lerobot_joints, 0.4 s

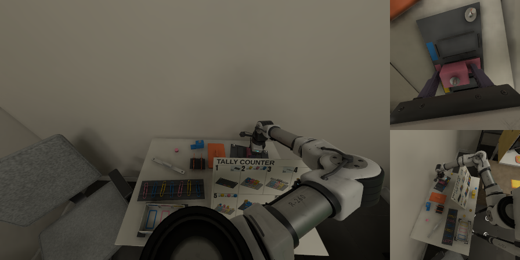R joints 71 98 -119 83 -76 62 -70, 712 -325 33, 0 0 -100, 97 -24 0, 73. Torso joints 679. Base. Camera 251 2 693, 71 2 -71, 2 -100 0
{"j1.pos": 70.8, "j2.pos": 98.4, "j3.pos": -119.3, "j4.pos": 82.8, "j5.pos": -76.3, "j6.pos": 62.4, "j7.pos": -69.9, "grip.pos": 66, "t1.pos": 679.3, "forward.pos": 0.0, "left.pos": 0.0, "turn_left.pos": 0.0}

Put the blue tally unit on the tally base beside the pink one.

{"j1.pos": 72.1, "j2.pos": 102.4, "j3.pos": -116.4, "j4.pos": 85.1, "j5.pos": -73.8, "j6.pos": 65.4, "j7.pos": -70.3, "grip.pos": 66, "t1.pos": 679.3, "forward.pos": 0.0, "left.pos": 0.0, "turn_left.pos": 0.0}
